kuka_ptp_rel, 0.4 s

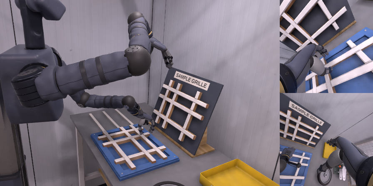R joints 105 14 -73 89 -111 100 -110, 554 11 492, 0 0 -100, 100 0 0, 96, tips 15 -12 123, 21 106 124, 4 106 125, -13 107 122, -28 104 102. L joints 28 24 -43 98 5 -81 57, 566 154 73, 2 0 -100, -97 -24 -2, 47, tips 15 -16 124, 24 -78 125, 6 -78 125, -10 -41 62, -21 -39 58. Torso joints 848. Camera 209 -969 712, 25 91 -33, 97 -26 3

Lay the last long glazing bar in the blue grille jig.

R: PTP_REL {A1 -0.02, A2 0.05, A3 0.00, A4 -0.03, A5 0.00, A6 -0.04, A7 -0.07}
L: PTP_REL {A1 0.69, A2 5.09, A3 3.51, A4 10.96, A5 5.16, A6 -8.35, A7 -1.57}
L: GRIP(49.8)
L: SET_ring({ring_x 0.1, ring_y 0.1, ring_z 2.1})
L: SET_little({little_x 0.0, little_y 0.1, little_z 1.3})
